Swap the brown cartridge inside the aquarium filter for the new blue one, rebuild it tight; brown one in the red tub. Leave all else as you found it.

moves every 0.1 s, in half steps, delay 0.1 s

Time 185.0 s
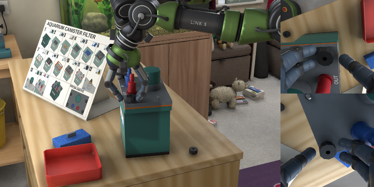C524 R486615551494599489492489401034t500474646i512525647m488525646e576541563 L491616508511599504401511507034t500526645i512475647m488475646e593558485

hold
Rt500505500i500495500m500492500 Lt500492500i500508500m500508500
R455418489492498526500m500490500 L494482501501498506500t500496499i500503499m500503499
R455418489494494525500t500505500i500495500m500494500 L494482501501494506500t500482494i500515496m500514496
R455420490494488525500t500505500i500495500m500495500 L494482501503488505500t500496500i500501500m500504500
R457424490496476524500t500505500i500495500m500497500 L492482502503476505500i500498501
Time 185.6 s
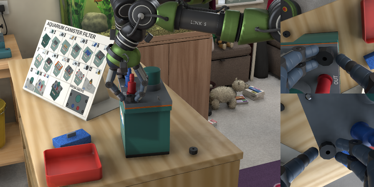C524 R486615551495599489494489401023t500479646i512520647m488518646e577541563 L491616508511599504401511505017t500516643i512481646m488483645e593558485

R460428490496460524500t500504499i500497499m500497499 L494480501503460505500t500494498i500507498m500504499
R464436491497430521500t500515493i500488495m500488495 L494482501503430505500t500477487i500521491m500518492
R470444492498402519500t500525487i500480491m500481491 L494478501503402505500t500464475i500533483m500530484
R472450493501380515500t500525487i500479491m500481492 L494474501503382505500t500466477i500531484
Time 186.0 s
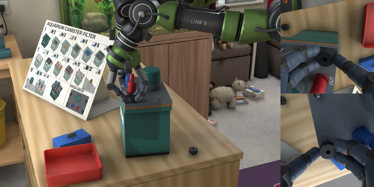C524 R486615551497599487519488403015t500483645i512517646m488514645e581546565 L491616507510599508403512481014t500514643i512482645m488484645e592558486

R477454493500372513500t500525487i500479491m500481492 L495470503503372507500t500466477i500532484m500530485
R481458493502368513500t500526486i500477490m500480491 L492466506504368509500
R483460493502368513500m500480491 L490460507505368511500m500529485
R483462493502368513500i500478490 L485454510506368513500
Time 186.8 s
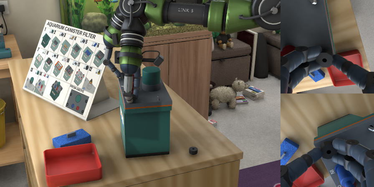C524 R485615550512599495599488494013t500485644i512516646m488514645e588554570 L491616507495599512494511401012t500514642i512484645m488486645e584550492

L475448512
Rt500523488
hold
R485462496
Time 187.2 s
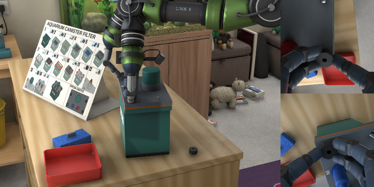C524 R485615550512599495599488500013t500485644i512516646m488514645e588554571 L491616507494599511500511401012t500514642i512483645m488486645e583549492

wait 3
R483462497498502510500t500515494i500487495m500488495 L475448512505504515500t500478489i500520492m500518492
R483460497498508510500t500503499i500498499m500498499 L475448512505508515500t500496498i500504499m500503499
R483460497498520510500t500499500i500501500m500501500 L477452511504520513500t500501500i500499500m500499500
R484462499498538510500t500497500i500502500m500502500 L478456510502536514500t500502500i500498500m500497500
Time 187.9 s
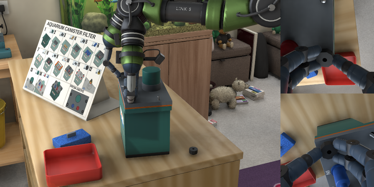C524 R485615550512599495599488498016t500484644i512518646m488515646e587553570 L491616507494599511498511401015t500516643i512483646m488485645e584550492

R487462500496570511500t500496500i500502500m500502500 L482462509501568511500t500502500i500497500m500496500
R488462499495600509500t500493501i500504500m500506500 L483468506500598509500t500502500i500496500m500496500
R488458497494622512500t500494501i500505500m500507500 L487474504499622507500t500501499i500497500
R480454496494632514500t500495501i500504500 L488478503499632507500
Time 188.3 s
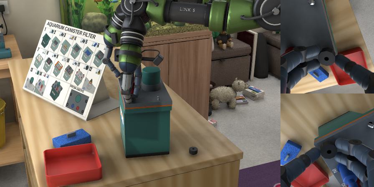C524 R485615551510599491594488470022t500480644i512521646m488519646e587553569 L491615507498599513469512405022t500520643i512480646m488482645e586552491

R475446494493636517500t500497501 L492484502498634505500
R468436493493634519500t500498501 L495488503498632505500t500502501i500499500m500497500
R465430492492620520500 L496490502498618505500t500504502i500498500m500496501
R460422490493602521500t500499500 L496490502499602507500
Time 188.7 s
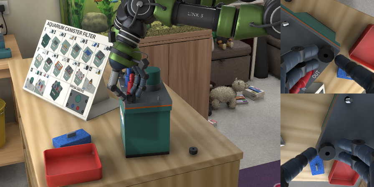C524 R486616551501599487542487410032t500475645i512525646m488524646e582548565 L490614508508599510410512458025t500520643i512478646m488479645e592557487

R455416489492588524500 L496488500499588507500t500504502i500498501m500497501
R452414488492566524500 L495486503499568507500
R452414488492542524500 Lt500502501
hold
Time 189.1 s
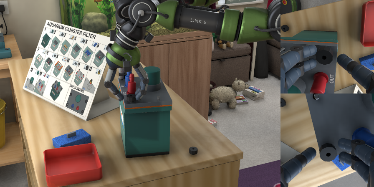C524 R487616551495599489497489401033t500474645i512523646m488525646e577542563 L490615508511599504401511503031t500525645i512476647m488476646e592558485

L496484502502506504500t500501500
Ri500502500 Lm500499500
hold
hold
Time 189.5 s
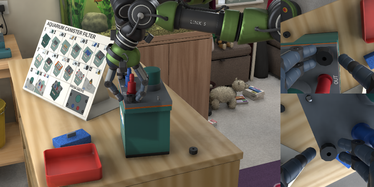C524 R486616551495599489492489401033t500474645i512524646m488525646e576541563 L490615508512599504401512508033t500526645i512475647m488476646e592558485

R454416487493498528500t500505500i500496500m500496500 Lt500496500i500505500m500504500
R454416487493496528500i500491500m500490500 L493480503501498506500t500490500m500510500
R455418489494492525500 L493480503501492506500t500496500i500505500
R456422488494488525500t500505500i500496500m500496500 L493480503501486506500t500496500i500505500m500504500
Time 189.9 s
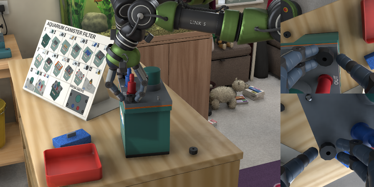C524 R486615551494599489494489401022t500479645i512518646m488518646e577542563 L491615508512599504401512506021t500519645i512479647m488482646e592558485

R459426489495476522500t500505500i500497500m500497500 L494480501501476506500i500501500
R463430491495460522500t500501500i500501500m500500501 L494482501503460505500t500490497i500507498m500506498
R465438492498430519500t500512495i500490497m500490497 L494482501503430505500t500478490i500517493m500517493
R471448494500402518500t500524488i500481492m500481492 L494480501503402507500t500473485i500522490m500522490
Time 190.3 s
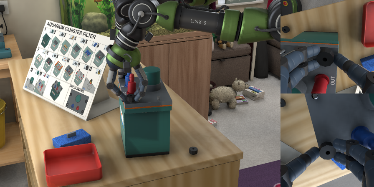C524 R486615551497599487513488402018t500481645i512516646m488516647e579545564 L491616507511599506402512487015t500516644i512482646m488484646e592558485

R475454494501382515500t500527486i500479491m500478490 L494476501503382507500t500473485i500523490m500522490
R480458494500372513500t500520491i500485494m500485493 L492472502504372509500i500523490m500522490
R481460493502370513500t500517493i500487495m500486494 L491468504504368509500t500473484i500524489m500523489
R483462493502368513500i500486495 L489462505505368511500
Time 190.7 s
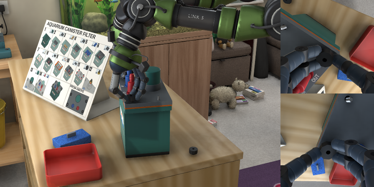C524 R486615551506599488571487431014t500483644i512515646m488514646e585551567 L491616507505599513430513429013t500514643i512483645m488485645e590556488

R483464493502368513500t500520491i500484494m500484493 L486456509506368513500
R482464491501374511500t500522489i500482492m500482492 L480450510505374515500
R483464493499408512500t500523489i500481492 L478448510505408515500t500470482i500525488m500525488
Rt500522490 L477448511503446516500t500469481i500526488m500526487
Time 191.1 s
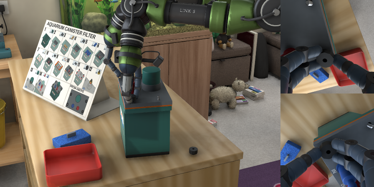C524 R485615551512599495599488491013t500484644i512515646m488514646e588554570 L491616507496599512490512401013t500515643i512484645m488485645e585550491

Rt500520491
Ri500482492 Lt500469481
Rt500519491m500482492
Rt500519492
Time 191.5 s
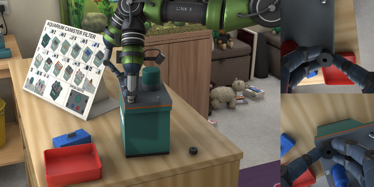C524 R485615551512599495599488500013t500484644i512515646m488514646e588554571 L492616507494599511500511401013t500515643i512484645m488485645e584550492

R485464496498500510500m500483493
hold
hold
hold
R485464496498504510500t500512496i500489496m500489496 L475450512504504513500t500480490i500516493m500516493
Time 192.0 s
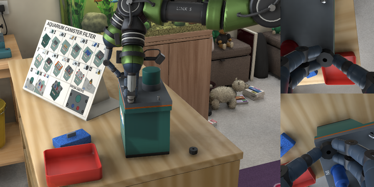C524 R485615551512599496599488500014t500484644i512515646m488514646e588554571 L491616507494599511500511401013t500515643i512484645m488486645e584549492

R485464496496508511500t500502499i500498499m500498499 L475450512504508513500t500496499i500503499m500503499
R485464496496520511500t500499500i500501500m500501500 L476452509504518513500t500501500i500499500m500499500
R485464496496536511500t500497500i500502500m500502500 L478456509504536513500t500502500i500498500m500497500
R488464497495568509500t500496500i500503500m500502500 L481464507503568512500t500502499i500497500m500496500
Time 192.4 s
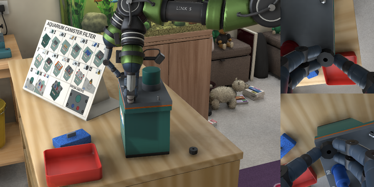C524 R485615551511599494599489495017t500483644i512517646m488517647e588554570 L491616507495599511495511401017t500517644i512482646m488484645e584550492

R489464496495600509500t500493500i500506500m500507499 L483470506500600509500t500504500i500495500m500493500
R488462497494624510500t500494501i500508500m500508499 L488476503499622507500t500506501i500494501m500493501
R485458496494634512500i500507500m500506500 L490480503496632506500t500507502
R479450497494636514500t500497501i500503500 L494486501498634505500t500505502m500497501
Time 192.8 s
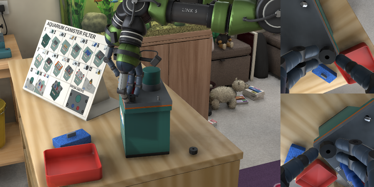C524 R486615551507599489583487446030t500476645i512523646m488523646e586552568 L491615508502599513445512417028t500523644i512477646m488478646e589555489

R472438493493634517500 L494488501498634505500t500502501m500498501
R466430494492624520500 L495488503498624505500
R457420490491614522500 L495488503498612505500m500499500
R455416489492596524500 L495488503499594507500
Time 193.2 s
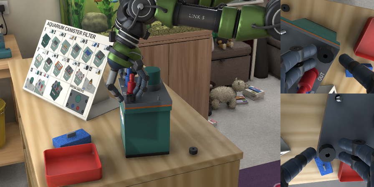C524 R487616551499599487528487405034t500474645i512525647m488525647e581546564 L490615508510599508404512473033t500526646i512476647m488476647e592557486

R454416487493564523500 L495486503499562507500
hold
R451414486 L496484502501512506500
hold
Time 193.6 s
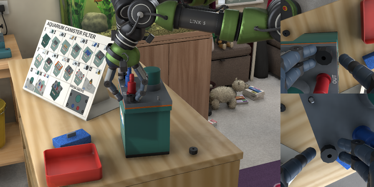C524 R487616551495599490493489401033t500474645i512524646m488525647e577542563 L490615508511599504401511507034t500526646i512476647m488475647e592558485

hold
Ri500502501
hold
Ri500502501
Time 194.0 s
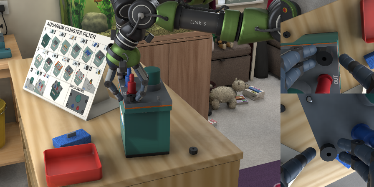C524 R487615551495599489493489401033t500474645i512524647m488525647e577542563 L490615508511599504401511508034t500526646i512476647m488475647e592558485

Rt500505500i500495500m500495500 Lt500495500i500505500m500505500
hold
R454418487492498526500t500505500i500494500m500495500 L494482501503496505500t500495500i500505500m500505500
R455420489492494526500t500505500i500494500m500495500 L494482501503492505500t500495500i500505500m500505500
R457424490494486525500t500505500i500495500m500495500 L494482501503484505500t500495500i500501500m500505500
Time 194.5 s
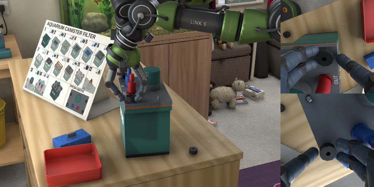C524 R486615551495599489493489401024t500479645i512520647m488520647e577542563 L490615508511599504401511507025t500522646i512479647m488480647e592558485

R460428490496472524500t500507498i500494498m500495498 L495480503501474506500t500498500i500502500m500501500
R462434490497454521500t500518492i500487494m500487495 L495480503501454506500t500489495i500510497m500509497
R467440491498424519500t500521489i500484493m500484493 L496480502503424505500t500480490i500517493m500516493
R470448492499398516500 L496478500503398505500t500480490i500518493m500517493
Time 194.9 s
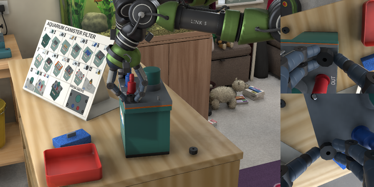C524 R486615551496599488509489401015t500483645i512514646m488516646e580545564 L491616507511599506401511490016t500516644i512482647m488483646e593558485

R474452492500378513500t500522489i500484493m500483493 L495476503503380507500t500477488i500520491m500518492
R479456493500370513500t500524488i500481492m500480492 L493472503503372507500t500475486i500521490m500519491
R480460492500368513500t500526485i500479490m500479490 L491468504504368509500m500519491
R482462491500368513500t500526486 L489462505505366511500t500474485i500521490m500520491
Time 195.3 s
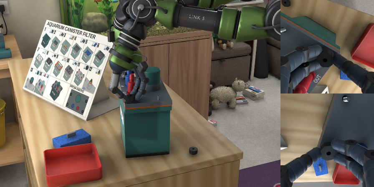C524 R486615551505599488567487427014t500484644i512514645m488515646e586551567 L491616507506599512426512434013t500515643i512484645m488485645e590556489

R483462493502368513500i500480491m500480491 L484454508507366514500t500472484i500523489m500521490
R485462492502378513500 L480450510505378515500t500469481i500525488m500524488
R485462492499414512500 L478448510505416515500t500468480i500526487m500525487
L478448510503454516500t500468480i500527487m500526487
